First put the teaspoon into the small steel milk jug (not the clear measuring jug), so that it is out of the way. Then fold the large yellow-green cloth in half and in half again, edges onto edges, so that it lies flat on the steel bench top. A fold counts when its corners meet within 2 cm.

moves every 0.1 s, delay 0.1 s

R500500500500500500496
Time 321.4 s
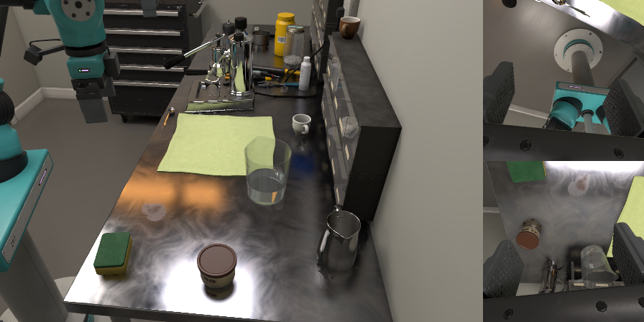C537 R433588408500600501485499599094 L430577542501600500515500401094

R500504508500497500500
R500510519500493500490
R500517535500488500500
R500523547500483500483
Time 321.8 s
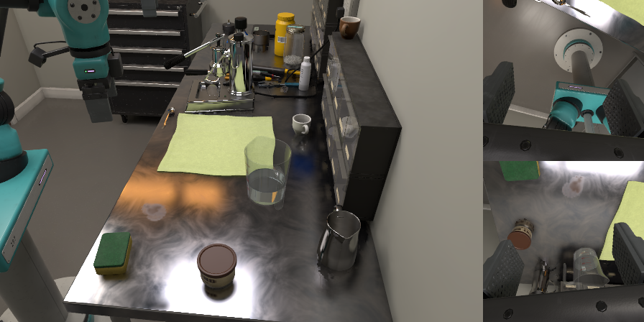C537 R433591414500600501478499598092 L430577542501600500515500401094

R500527555500480500500
R499528557500480500492
R499528557500480500500
R500528557500480500493
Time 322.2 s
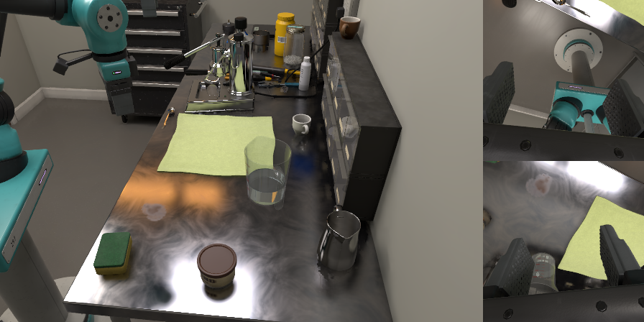C537 R432602437500600500451500587070 L430577542501600500515500401094

R500529558500479500500
R500528556501480500493
R500527557501480500500
R499527557500480500493
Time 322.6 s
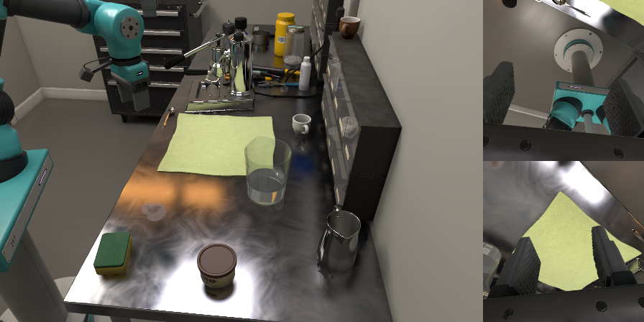C537 R432616465500600500424500565056 L430577542501600500515500401094

R499528557500480500500
R500529557501479500494
R500528557501480500500
R500527557500480500493
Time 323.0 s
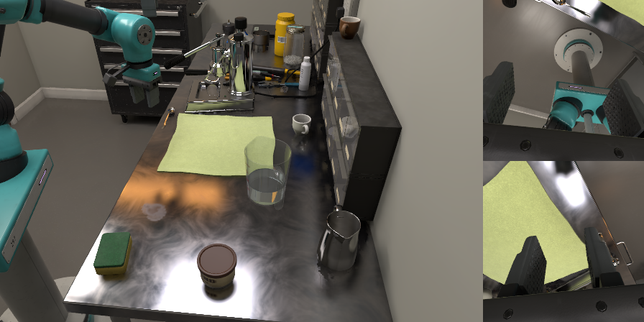C537 R432629491499600500408500539043 L430577542501600500515500401094

R500529555500480500500
R500531554501480500500
R499534549501484500500
R500536538500490499500
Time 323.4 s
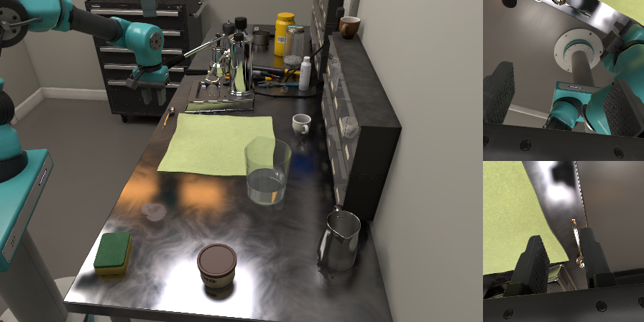C537 R432640511499600500401499514036 L430577542501600500515500401094

R501539528
R500541519501499500503
R500538513
R500529508501500500495
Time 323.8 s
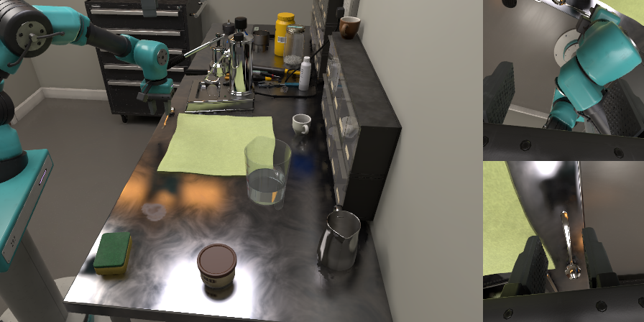C537 R431658522500600500400500508039 L430577542501600500515500401094

R500517505
R500507502500500500500
hold
hold
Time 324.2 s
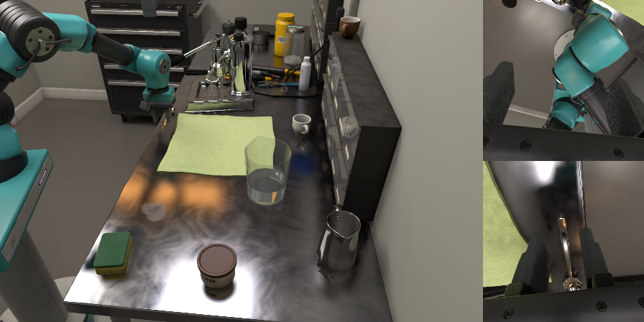C537 R431664524500600500400500508034 L430577542501600500515500401094

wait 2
R500500499500500500496
R501504499500502500500
R501508499500503500495
R501510500
R500508500
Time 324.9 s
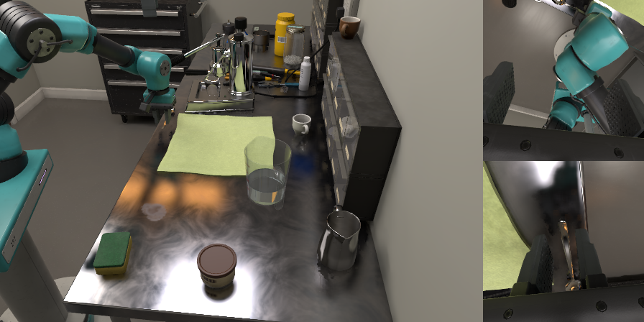C537 R432666524500600500401500510026 L430577542501600500515500401094

R500507500
R500505500
R500503500
R500502500500500500474
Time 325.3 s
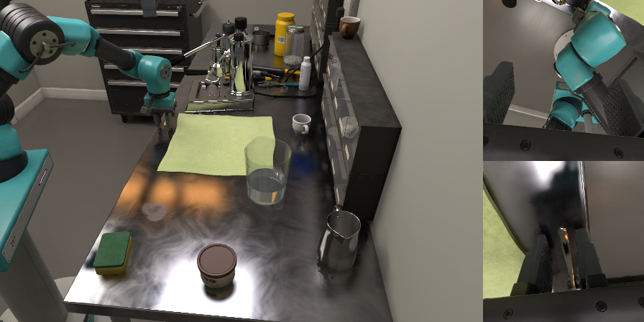C537 R432669524500600500401500510026 L430577542501600500515500401094

hold
hold
hold
hold
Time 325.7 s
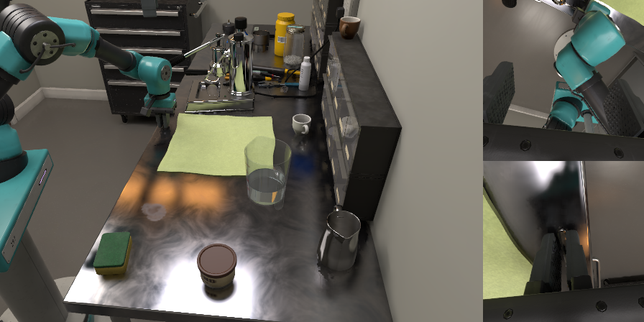C537 R432669524500600500401500510001 L430577542501600500515500401094

hold
R500501500
hold
R500501500
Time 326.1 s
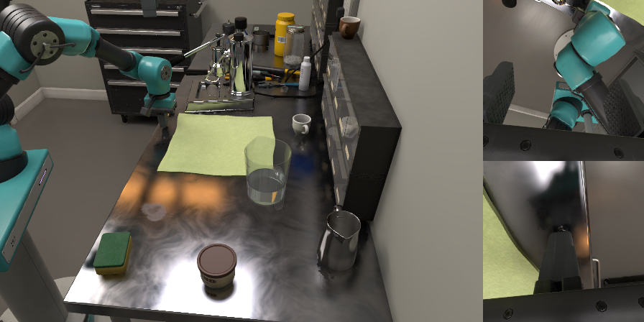C537 R432669524500600500401500510000 L430577542501600500515500401094

hold
hold
R500501500500500500526
R500500500
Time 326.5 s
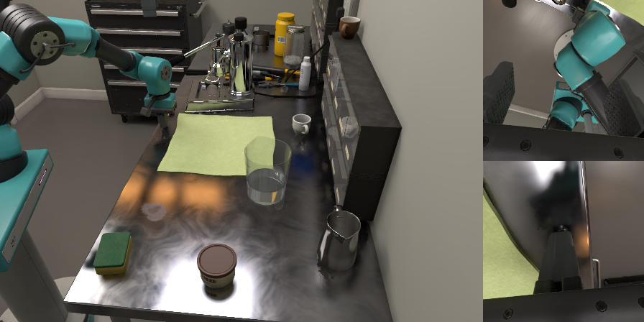C537 R432669524500600500401500510004 L430577542501600500515500401094

R500500501
R500501503
R500503503
R500504503
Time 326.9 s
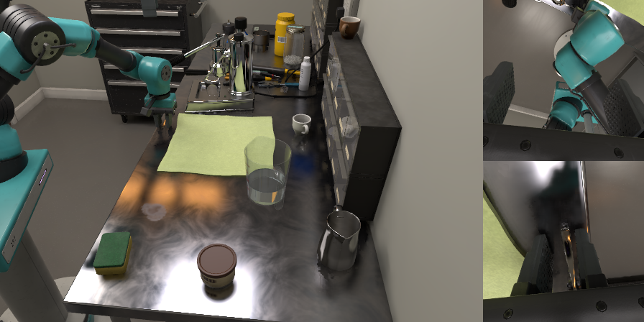C537 R432670525500600500401500510026 L430577542501600500515500401094

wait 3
R500501500
hold
R500501500
R500502500
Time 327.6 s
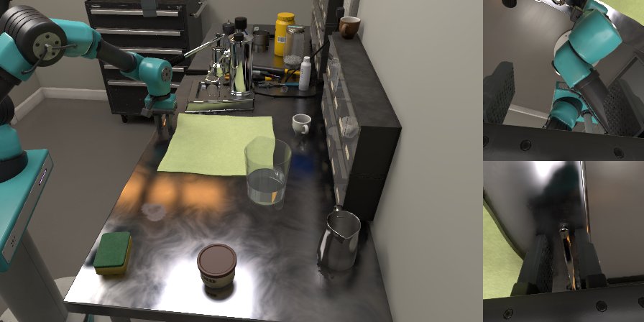C537 R432671525500600500401500510026 L430577542501600500515500401094

hold
hold
R500501500500500500474
hold
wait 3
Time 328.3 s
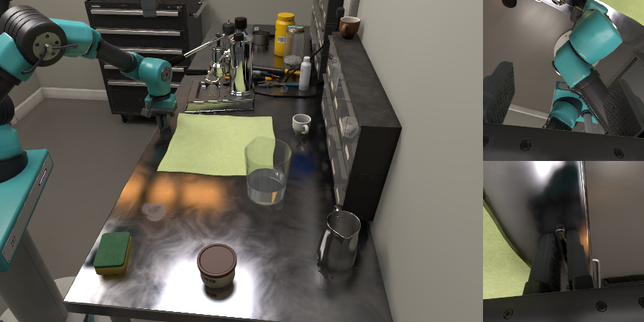C537 R432671525500600500401500510009 L430577542501600500515500401094

hold
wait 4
R500493500
R501483499
R503470495499499498500
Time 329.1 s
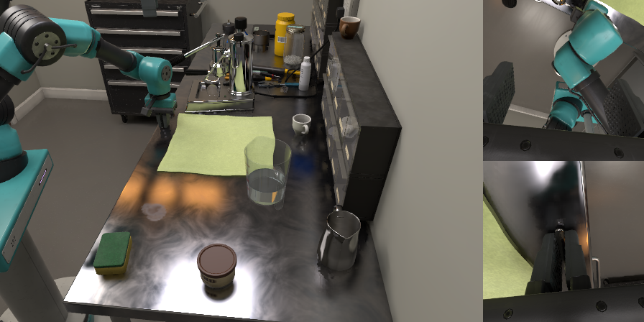C537 R432667525500600500401500510008 L430577542501600500515500401094

R505462489499497497500
R510456478498493493500
R516456467497489490500
R519455462496487489500
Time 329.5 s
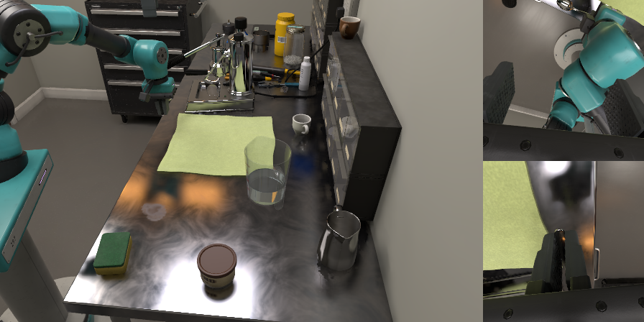C537 R435652518508600498400508502008 L430577542501600500515500401094

R520455460495487488500
R520456461494487488500
R521455460493487488500
R522457460493488488500
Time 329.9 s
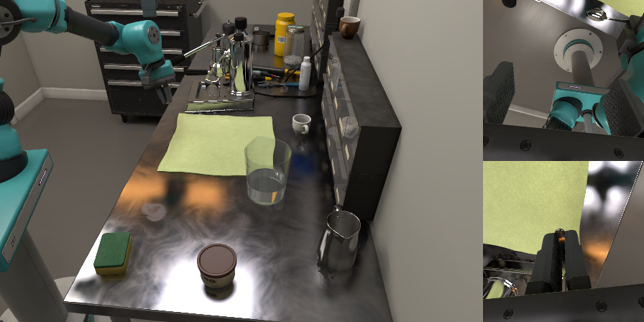C537 R445630499528596494406526479008 L430577542501600500515500401094

R524459458493488488500
R529466456492488488500
R534474457491488489500
R539481455491488489500
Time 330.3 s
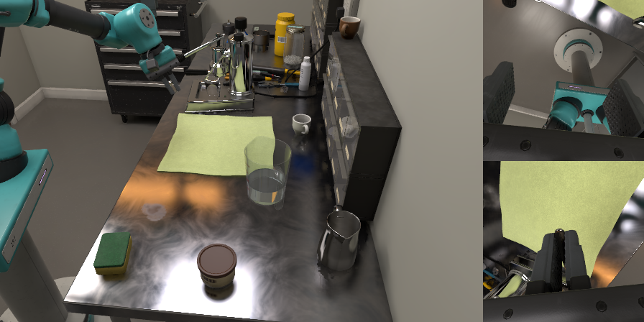C537 R458615480546588490417538458008 L430577542501600500515500401094

R541486455491489489500
R543489455490490488500
R545491455489490488500
R543491456489490489500
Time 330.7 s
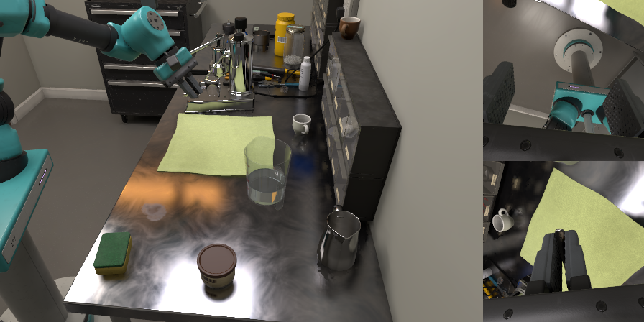C537 R476610461561578486432543440008 L430577542501600500515500401094

R544490454489490489500
R544489455488490489500
R544489455487491489500
R543490456487492489500
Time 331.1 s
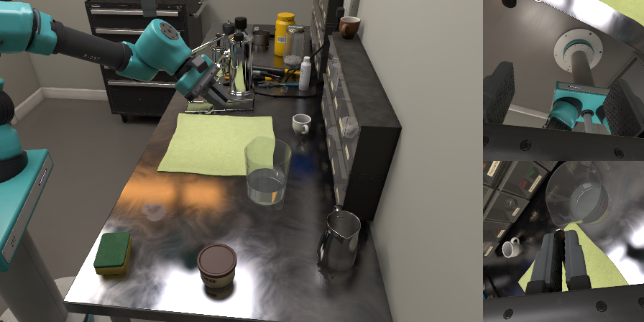C537 R495605441575564483449539423008 L430577542501600500515500401094

R544490456487492489500
R544490456487492490500
R543489456487493490500
R543489455486494489500
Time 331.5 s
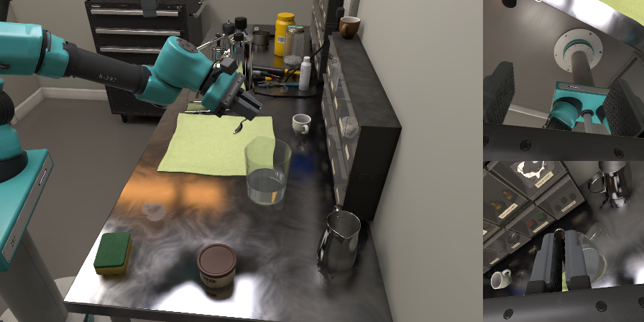C537 R512601424584550481462531413008 L430577542501600500515500401094

R543489455486494489500
R544490455485495490500
R544490456485495490500
R545493456485496489500
